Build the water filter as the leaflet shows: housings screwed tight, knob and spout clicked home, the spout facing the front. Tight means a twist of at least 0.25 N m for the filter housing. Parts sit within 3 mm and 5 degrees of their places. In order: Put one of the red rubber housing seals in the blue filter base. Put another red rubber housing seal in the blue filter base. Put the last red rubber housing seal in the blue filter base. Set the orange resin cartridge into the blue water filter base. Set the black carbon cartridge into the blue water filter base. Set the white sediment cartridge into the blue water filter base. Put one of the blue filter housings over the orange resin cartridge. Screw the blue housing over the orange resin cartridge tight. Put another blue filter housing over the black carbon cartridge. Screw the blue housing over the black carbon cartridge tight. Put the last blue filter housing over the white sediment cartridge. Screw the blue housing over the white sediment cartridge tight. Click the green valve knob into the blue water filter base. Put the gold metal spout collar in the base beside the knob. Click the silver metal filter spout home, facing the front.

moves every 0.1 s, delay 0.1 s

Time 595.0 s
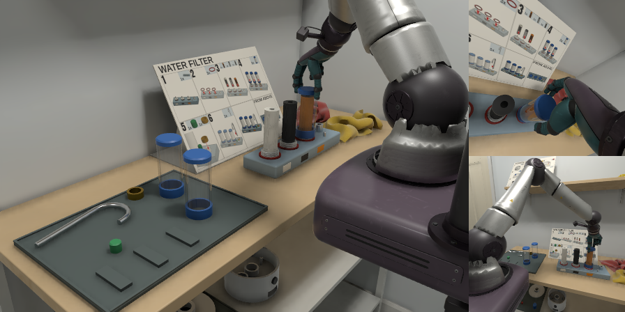C523 R552576545501600499449502586069t514505624i524588626m506589626r490540561l478540555e546476454

R502499498500426502500r500500502
R503500498500426501500r500500502
R503500498499426501500r500500502e522548546
R503500498499429501500r500500502
R502501497498448501500
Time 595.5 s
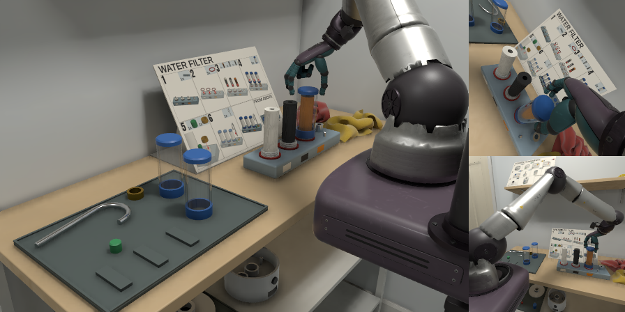C523 R552575546501600501400501505068t515505624i524588626m506588625r490540565l479539559e559488470

R502501497499469500500
R502500497499487500500
hold
hold
hold
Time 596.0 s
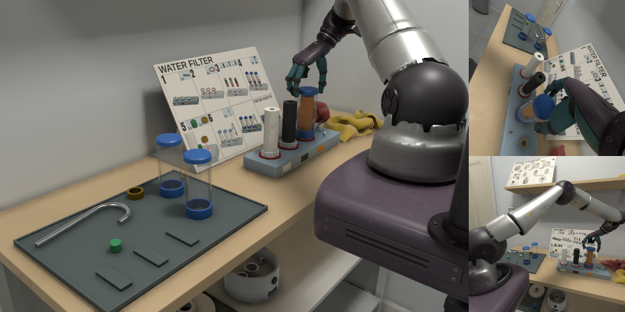C523 R553575545500600500408500460068t515505624i524588626m506588625r490540566l479539559e561497478

R500500498
hold
Rt500504500i500496500m500495500
R500499498500501500500
R500499499500502500500t500504500m500495500
Rt500504500i500496500m500495500
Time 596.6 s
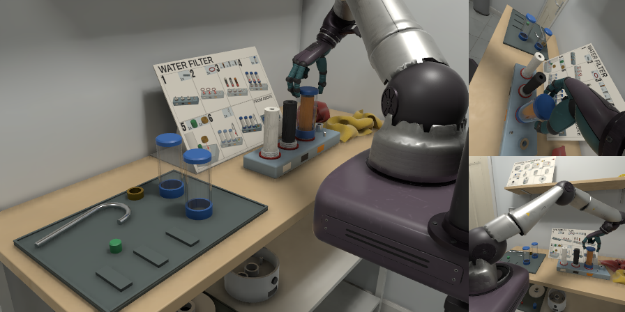C523 R553576545500600500408500460061t515508624i524585626m506584625r490540566l479539559e561498478

R500499499500502500500t500504500i500496500m500495500
R500499498500502500500t500504500i500495500m500495500
R500499498500503500500t500499500i500495500m500500499
Rt500505499i499498499m500497499
R501499499500514500500t502520498i499492499m500490498r500500498l500500498
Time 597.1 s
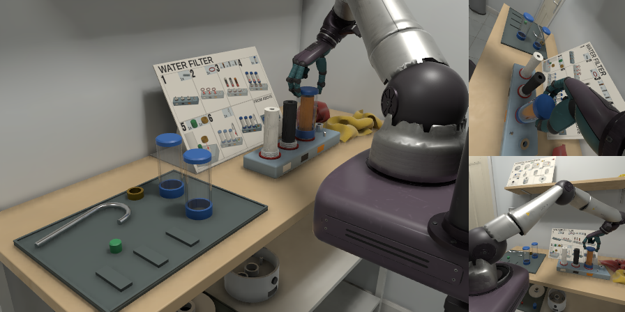C523 R553576545500600500407500462054t515511625i524580626m506580626r490540566l479539559e561497477

R501499499500533500500t503533493i498486498m500484496r500500497
R500499499500553500500t503536491i498483497m499482495l501500497e488464471
R500498498500565500500t503536490i498481496m499480494r500500497
R499498498501570500500t503536490r500500497l501501498
R500498498501572500500m500481495r500500497l500500498
